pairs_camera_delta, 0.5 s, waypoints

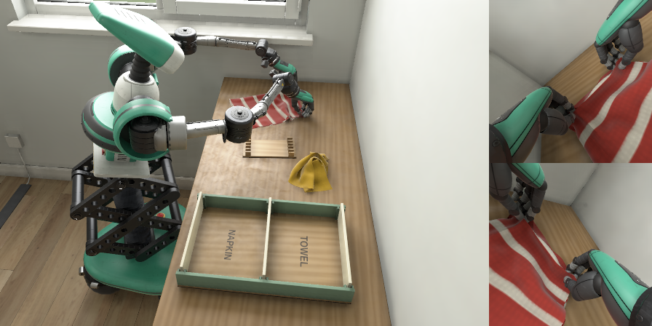R 234 -212 1701, 2 75 66, 88 -33 35, 0, tips 20 47 120, 24 61 125, 4 58 125, -12 55 122, -28 57 109. L 199 -335 1818, 12 76 64, -98 1 17, 0, tips 16 -50 120, 21 -58 126, 5 -46 121, -13 -49 121, -27 -51 110. Base. Camera 975, 0 -75 -66

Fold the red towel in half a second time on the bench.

R: position x=-1 y=+6 z=+4 rotation rx=-0.5 ry=-0.5 rz=+0.4 thumb thumb_x=+0 thumb_y=+25 thumb_z=-15 index index_x=-5 index_y=-25 index_z=-10 middle middle_x=+0 middle_y=-11 middle_z=-4 ring ring_x=+0 ring_y=-2 ring_z=+0 little little_x=+1 little_y=-2 little_z=+0 | L: position x=+1 y=+0 z=+1 thumb thumb_x=+5 thumb_y=-27 thumb_z=-18 index index_x=-2 index_y=+26 index_z=-12 middle middle_x=+0 middle_y=+2 middle_z=-1 ring ring_x=+0 ring_y=+0 ring_z=+0 | base forward=+0 left=+0 turn_left=+0.0
